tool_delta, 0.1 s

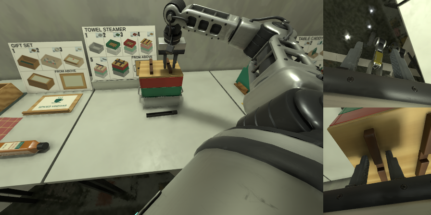R 38 238 524, -2 97 25, -100 0 -8, 34. L -390 224 -29, 0 100 0, 60 0 80, 55. Base. Head -40 46. Camera 456, 0 72 70, 100 0 0

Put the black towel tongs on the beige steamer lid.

R498500485500500499505 L500500500 B500500500
